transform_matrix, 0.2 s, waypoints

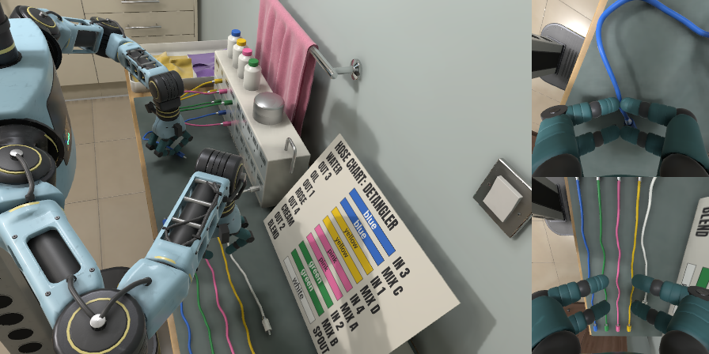R 362 -262 907, 0 0 -100, 100 0 0, 24, tips 19 -20 109, 19 20 109, -19 20 109, -19 -20 109. L 343 164 809, -1 2 -100, 89 46 0, 0, tips 19 7 109, 19 -8 109, -19 -8 107, -19 7 106. Base. Camera 224 -723 1590, 31 65 -69, 93 -34 10
right matrix: 0.001 1.000 0.001 0.362 1.000 -0.001 -0.001 -0.262 -0.001 0.001 -1.000 0.907; gripper: 0.024; thumb: 0.019 -0.020 0.109; index: 0.019 0.020 0.109; middle: -0.019 0.020 0.109; ring: -0.019 -0.020 0.109
left matrix: -0.465 0.885 -0.011 0.343 0.885 0.465 0.017 0.164 0.020 -0.001 -1.000 0.809; gripper: 0.000; thumb: 0.019 0.007 0.109; index: 0.019 -0.008 0.109; middle: -0.019 -0.008 0.107; ring: -0.019 0.007 0.106
base: 0.000 0.000 0.000

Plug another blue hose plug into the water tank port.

right matrix: 0.011 1.000 -0.004 0.362 1.000 -0.011 0.002 -0.261 0.002 -0.004 -1.000 0.907; gripper: 0.025; index: 0.019 0.021 0.109; middle: -0.019 0.021 0.109; ring: -0.019 -0.021 0.109
left matrix: -0.465 0.885 -0.009 0.338 0.885 0.465 0.017 0.175 0.019 0.000 -1.000 0.800; thumb: 0.019 0.005 0.107; index: 0.019 -0.003 0.106; middle: -0.019 -0.008 0.106; ring: -0.019 0.009 0.106
base: 0.000 0.000 -0.001
